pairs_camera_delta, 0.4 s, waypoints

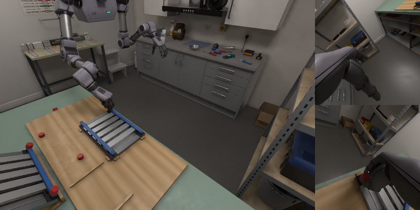R -301 7 932, -1 81 59, 99 8 -8, 17, tips 13 31 124, 22 64 125, 5 61 125, -11 40 60, -27 38 55. L 4 -423 1277, -2 80 60, -75 -40 52, 96, tips 15 12 123, 26 -105 124, 5 -106 125, -16 -106 122, -40 -102 103. Base. Camera 634, 2 -80 -60

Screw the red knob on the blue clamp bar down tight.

R: position x=+1 y=-2 z=+2 rotation rx=-0.3 ry=+8.3 rz=+6.2 grip=-15 thumb thumb_x=+6 thumb_y=+30 thumb_z=-12 index index_x=-1 index_y=-16 index_z=-6 middle middle_x=+0 middle_y=-13 middle_z=-6 ring ring_x=+0 ring_y=+1 ring_z=-3 little little_x=+0 little_y=+1 little_z=-2 | L: position x=+0 y=+0 z=+0 | base forward=+0 left=+0 turn_left=+0.0
